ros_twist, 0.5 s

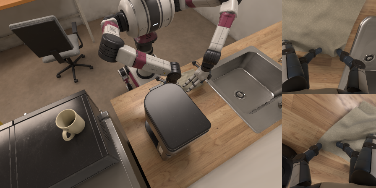R 540 -105 928, 0 0 -100, -57 82 0, 38, tips 0 -28 145, 23 99 132, 0 27 146, -23 102 129. L 561 114 929, 0 -1 -100, 0 100 -1, 39, tips 0 30 145, 23 -99 132, 0 -27 147, -23 -103 129. Camera 886 -437 1723, -47 20 -86, 46 88 -5

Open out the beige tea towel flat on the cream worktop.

right_twist: {linear: {x: 0.007, y: -0.012, z: 0.000}, angular: {x: 0.00, y: 0.00, z: 0.00}}
right_gripper: {position: 0.040}
right_thumb: {thumb_x: 0.000, thumb_y: -0.002, thumb_z: 0.000}
right_index: {index_x: 0.000, index_y: -0.002, index_z: 0.003}
right_middle: {middle_x: 0.000, middle_y: 0.000, middle_z: 0.000}
right_ring: {ring_x: 0.000, ring_y: 0.000, ring_z: 0.000}
left_twist: {linear: {x: 0.001, y: 0.014, z: -0.001}, angular: {x: 0.00, y: 0.00, z: 0.00}}
left_gripper: {position: 0.040}
left_thumb: {thumb_x: 0.000, thumb_y: 0.000, thumb_z: 0.000}
left_index: {index_x: 0.000, index_y: 0.000, index_z: 0.000}
left_middle: {middle_x: 0.000, middle_y: 0.000, middle_z: 0.000}
left_ring: {ring_x: 0.000, ring_y: 0.000, ring_z: 0.000}
